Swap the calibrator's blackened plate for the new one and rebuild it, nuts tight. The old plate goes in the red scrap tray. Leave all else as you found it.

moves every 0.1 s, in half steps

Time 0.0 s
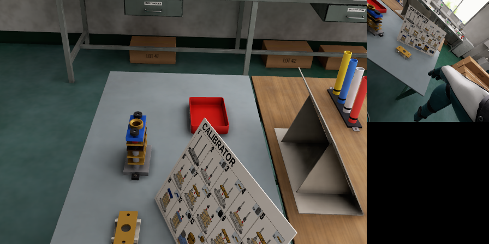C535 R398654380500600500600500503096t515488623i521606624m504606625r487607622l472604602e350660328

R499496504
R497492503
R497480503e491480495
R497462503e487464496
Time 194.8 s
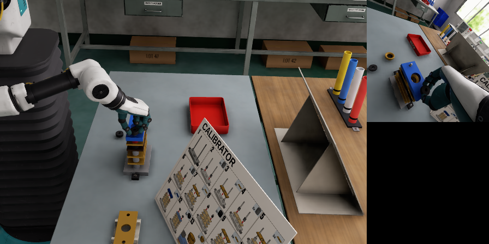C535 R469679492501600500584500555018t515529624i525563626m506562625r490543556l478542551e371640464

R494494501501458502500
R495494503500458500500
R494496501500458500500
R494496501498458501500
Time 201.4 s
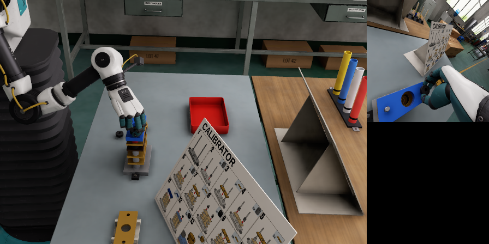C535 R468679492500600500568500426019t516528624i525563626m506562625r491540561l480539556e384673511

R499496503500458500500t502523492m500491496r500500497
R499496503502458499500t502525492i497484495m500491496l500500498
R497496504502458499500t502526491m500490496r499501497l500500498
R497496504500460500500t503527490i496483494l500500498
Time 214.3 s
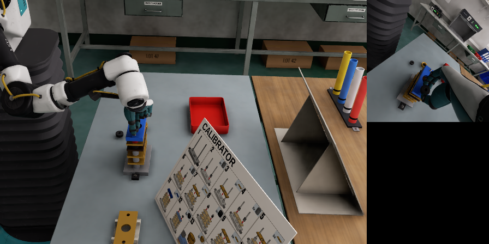C535 R469677492500600500499500600019t516529624i524564626m507562625r490543556l478542551e397647481

hold
hold
R499498503500500500500
R499494503500502500500
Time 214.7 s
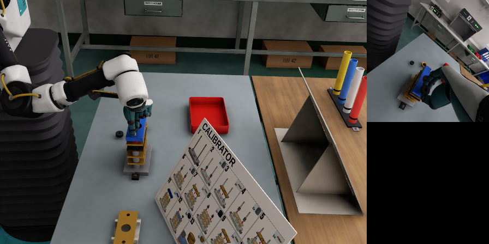C535 R469677492500600500499500600019t516529624i524564626m507562625r490543556l478542551e397647481

R499486503500506500500
R499478503500510500500
R498474501500512500500
R500478496500518500500
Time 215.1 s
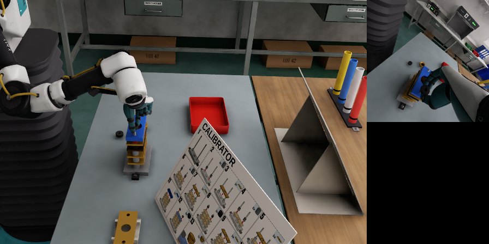C535 R469674492500600500505500600019t516529624i524564626m507562625r490543556l478542551e396645479

R503486487500526500500
R505494479500534500500
R506498477499536498500
R506498475499538498500
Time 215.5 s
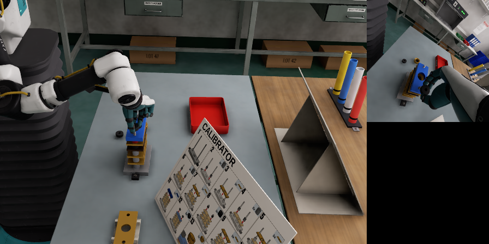C535 R470673488499600500525500597019t516529624i524564626m507562625r490543556l478542551e391643474

R507498474500540500500
R507500474500540500500t501527490i497483494m499488495
R506500475500540500500
R506500475499540498500
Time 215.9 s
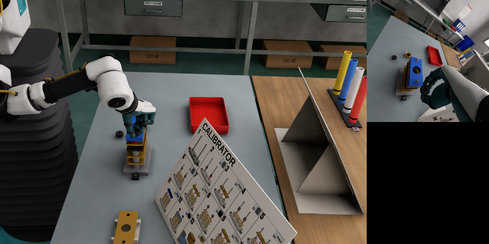C535 R472673483499600500550500587018t516529624i524564626m506562625r490543556l478542551e385640469

R506500475499540498500
R505502478499540498500
R505504479500540500500
R506508481500540500500
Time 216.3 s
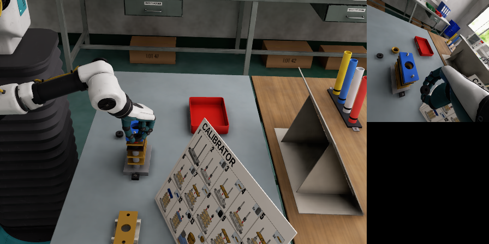C535 R473674478500600500572500570018t515529624i524564626m506562625r490543556l478542551e379636464

R505510482500538500500
R503526479499534498500
R497554472499526498500
R495578471500520500500
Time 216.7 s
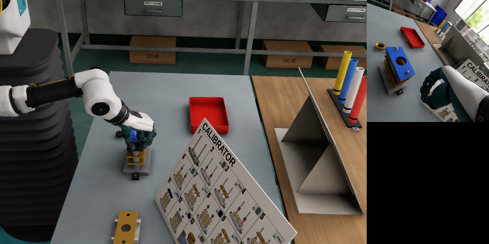C535 R474680473500600500586500552018t515529624i524564626m506562625r490543556l478542551e374636463

R495590476500516500500
R494592483500514500500
R493594486499512498500
R493586490497508499500
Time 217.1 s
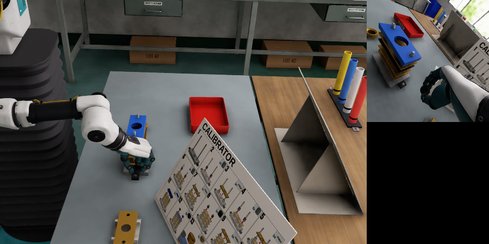C535 R473699468500600501590500543018t515529624i524564626m506562625r490543556l478542551e373646468

R496578496
R498562501
R500544504500500500500
R499528503
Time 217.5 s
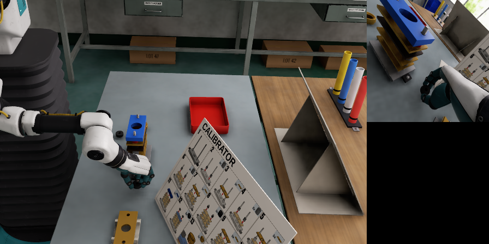C535 R472712468500600500591500541018t515529624i524564626m506562625r490543556l478542551e374653475

R499516503
R499512503
R499510503t504527489m499487494
R498508501
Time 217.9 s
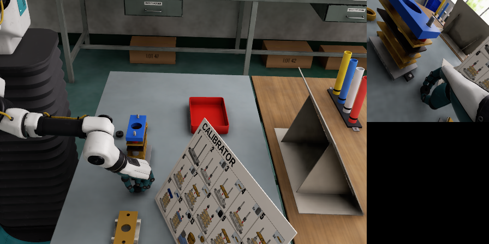C535 R472716468500600501591500541018t515529624i524564626m506562625r490543556l478542551e375655477

hold
hold
hold
Rt501514496i498491497m500494497
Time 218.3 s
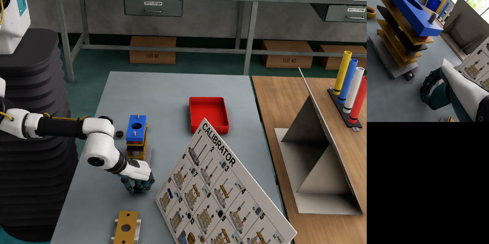C535 R472717468500600500591500541018t516529624i524564626m506562625r490543556l478542551e375655477

Rt500500501i500499500m500499500
R499496503t500498500i500502500m500502500
Rt500497500i500505500m500504500
Rt500492499i500511500m500512500r500499502l500499501
